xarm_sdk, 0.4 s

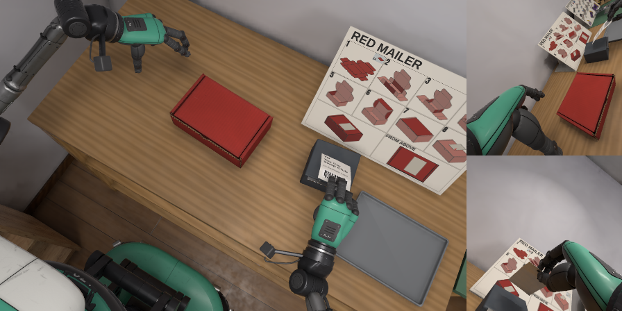R 539 -313 182, 88 11 -47, 46 6 88, 0, tips 15 42 124, 23 53 125, 6 52 125, -10 43 56, -22 41 51. L 588 160 247, 10 -9 -99, -76 63 -14, 96, tips 15 12 123, 24 -106 124, 6 -106 125, -10 -40 66, -21 -39 60. Base. Camera 234 -216 960, 30 16 -94, 49 -87 2
right.set_servo_cartesian([538.9, -312.7, 182.2, 117.9, 0.3, 97.2])
right.set_gripper_position(0)
right.move_thumb(15.4, 41.8, 123.8)
right.move_index(23.0, 53.2, 124.6)
right.move_middle(5.7, 51.6, 124.9)
right.move_ring(-10.0, 43.1, 55.8)
right.move_little(-21.8, 41.3, 50.9)
left.set_servo_cartesian([587.6, 160.4, 246.8, -172.1, -0.1, -129.5])
left.set_gripper_position(850)
left.move_thumb(14.6, 11.8, 123.1)
left.move_index(23.5, -105.5, 124.4)
left.move_middle(6.2, -105.9, 125.3)
left.move_ring(-9.9, -39.8, 66.3)
left.move_little(-21.1, -39.1, 59.7)
base.move(0.0, 0.0, 0.0)

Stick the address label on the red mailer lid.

right.set_servo_cartesian([541.6, -287.4, 182.9, 117.9, 0.3, 95.7])
right.move_thumb(17.1, 55.5, 118.7)
right.move_index(22.0, 46.5, 121.6)
right.move_middle(5.3, 43.7, 120.7)
right.move_ring(-10.2, 43.4, 55.6)
right.move_little(-21.3, 41.3, 50.9)
left.set_servo_cartesian([594.6, 143.9, 231.4, -172.7, -0.1, -133.0])
left.set_gripper_position(715)
left.move_thumb(14.6, -3.2, 124.0)
left.move_index(23.5, -94.5, 125.4)
left.move_middle(6.1, -94.9, 125.3)
left.move_ring(-10.0, -39.8, 66.7)
left.move_little(-21.6, -38.9, 59.9)
